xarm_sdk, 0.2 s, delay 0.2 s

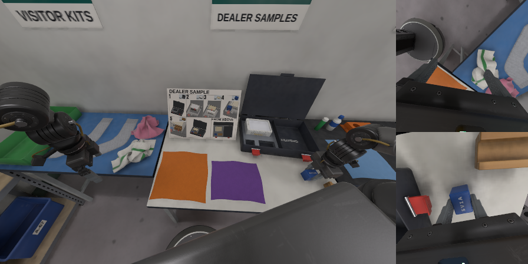R 234 -641 37, 0 0 -100, -97 26 0, 40. L 469 270 202, 0 0 -100, 99 17 0, 110. Base. Head -17 48. Camera 126 -23 665, 64 -20 -75, -29 -96 0
right.set_servo_cartesian([234.0, -641.2, 37.2, -179.7, 0.0, -105.0])
right.set_gripper_position(306)
left.set_servo_cartesian([469.5, 269.5, 202.1, 179.9, 0.0, 99.8])
left.set_gripper_position(850)
base.move(0.0, 0.0, 0.0)
head.move(-17.1, 48.2)

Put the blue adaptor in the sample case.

right.set_servo_cartesian([235.8, -639.8, 53.0, -179.7, -0.1, -105.0])
right.set_gripper_position(229)
left.set_servo_cartesian([469.4, 269.6, 202.1, 179.9, 0.0, 99.8])
head.move(-17.0, 48.2)
